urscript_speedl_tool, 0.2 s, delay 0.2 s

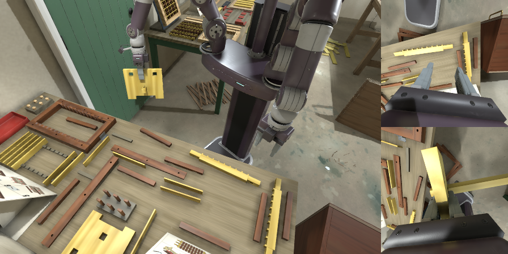R -249 617 902, 1 98 -22, -6 22 97, 22. L 280 570 412, 0 100 -1, 68 0 -73, 54. Base. Camera 845, 1 75 66, 100 -2 0

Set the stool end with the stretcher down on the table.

speedl(in_tool([-0.001, -0.001, 0.000, 0.00, 0.00, 0.00]), a=5) # right
rq_move(255) # right
speedl(in_tool([0.000, 0.002, 0.001, 0.00, 0.00, 0.00]), a=5) # left
rq_move(108) # left
set_base([0.007, 0.004, 0.66])
